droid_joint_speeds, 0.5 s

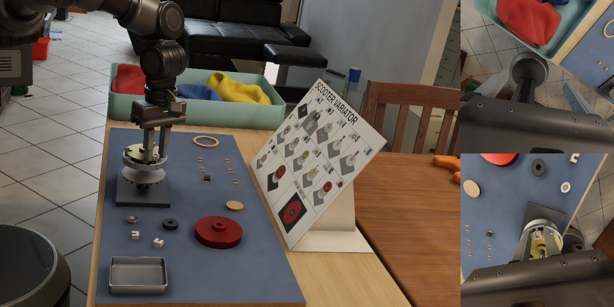R joints 10 118 -27 117 -64 18 13, 293 -602 129, 0 0 -100, -99 -15 0, 26. L joints 150 -3 -113 103 -47 53 -156, 386 -28 324, 0 0 -100, 0 -100 0, 110. Torso joints 597. Base. Camera -190 -1580 623, 52 75 -40, 85 -52 13

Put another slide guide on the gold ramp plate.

[0.01, 0.02, 0.01, 0.00, -0.01, 0.02, 0.00, 0.76, 0.00, 0.00, 0.00, 0.00, 0.00, 0.00, 0.00, 0.00, 0.000, 0.000, 0.000, 0.000]
